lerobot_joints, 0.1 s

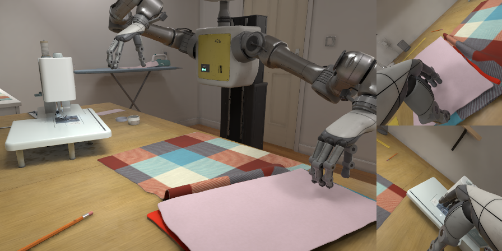R joints 100 31 -66 87 -113 91 -105, 619 78 270, 0 0 -100, 100 0 0, 104, tips 9 -10 133, 25 112 135, 7 113 135, -11 113 131. L joints 12 68 17 66 81 -76 -39, 519 776 56, 1 0 -100, -97 24 -1, 64, tips 12 -11 134, 25 -91 136, 6 -91 135, -11 -92 131. Torso joints 605. Camera 1134 1018 324, -62 -74 -26, -77 64 0
{"right_j1.pos": 99.8, "right_j2.pos": 30.9, "right_j3.pos": -65.6, "right_j4.pos": 86.9, "right_j5.pos": -113.4, "right_j6.pos": 91.3, "right_j7.pos": -105.1, "right_grip.pos": 100, "right_thumb_x.pos": 8.8, "right_thumb_y.pos": -9.9, "right_thumb_z.pos": 133.1, "right_index_x.pos": 24.9, "right_index_y.pos": 112.2, "right_index_z.pos": 134.9, "right_middle_x.pos": 6.5, "right_middle_y.pos": 112.7, "right_middle_z.pos": 135.4, "right_ring_x.pos": -11.4, "right_ring_y.pos": 113.1, "right_ring_z.pos": 131.4, "left_j1.pos": 12.1, "left_j2.pos": 68.1, "left_j3.pos": 17.3, "left_j4.pos": 66.4, "left_j5.pos": 81.4, "left_j6.pos": -76.4, "left_j7.pos": -39.2, "left_grip.pos": 61, "left_thumb_x.pos": 12.1, "left_thumb_y.pos": -11.0, "left_thumb_z.pos": 133.8, "left_index_x.pos": 24.6, "left_index_y.pos": -90.7, "left_index_z.pos": 135.8, "left_middle_x.pos": 6.4, "left_middle_y.pos": -91.2, "left_middle_z.pos": 135.4, "left_ring_x.pos": -11.2, "left_ring_y.pos": -91.7, "left_ring_z.pos": 131.3, "t1.pos": 605.0}

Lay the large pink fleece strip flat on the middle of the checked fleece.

{"right_j1.pos": 99.8, "right_j2.pos": 30.9, "right_j3.pos": -65.6, "right_j4.pos": 86.8, "right_j5.pos": -113.4, "right_j6.pos": 91.3, "right_j7.pos": -105.1, "right_grip.pos": 100, "right_thumb_x.pos": 8.8, "right_thumb_y.pos": -9.9, "right_thumb_z.pos": 133.1, "right_index_x.pos": 24.9, "right_index_y.pos": 112.2, "right_index_z.pos": 134.9, "right_middle_x.pos": 6.5, "right_middle_y.pos": 112.7, "right_middle_z.pos": 135.4, "right_ring_x.pos": -11.4, "right_ring_y.pos": 113.0, "right_ring_z.pos": 131.4, "left_j1.pos": 12.6, "left_j2.pos": 67.8, "left_j3.pos": 16.9, "left_j4.pos": 65.5, "left_j5.pos": 81.2, "left_j6.pos": -76.1, "left_j7.pos": -39.9, "left_grip.pos": 62, "left_thumb_x.pos": 12.1, "left_thumb_y.pos": -10.3, "left_thumb_z.pos": 134.1, "left_index_x.pos": 24.6, "left_index_y.pos": -90.6, "left_index_z.pos": 135.9, "left_middle_x.pos": 6.4, "left_middle_y.pos": -91.7, "left_middle_z.pos": 135.3, "left_ring_x.pos": -11.3, "left_ring_y.pos": -91.9, "left_ring_z.pos": 131.2, "t1.pos": 605.0}
